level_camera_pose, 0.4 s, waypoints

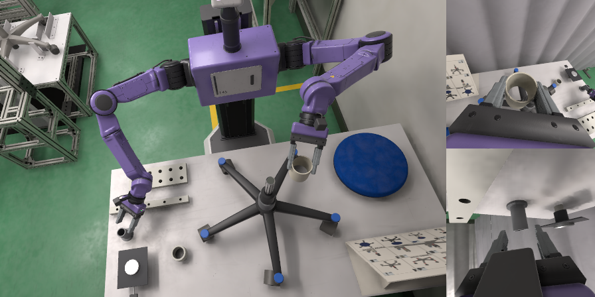R -516 1131 232, -47 57 -67, 82 0 -57, 59. L 154 751 308, -21 58 -79, -97 0 26, 56. Base. Camera 1211, -8 89 45, 100 9 0
R371783308453557433582500443059 L538688327479558421403500526056 B500500500

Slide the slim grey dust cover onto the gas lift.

R366790301454557432582500443059 L518689324479557421403500526046
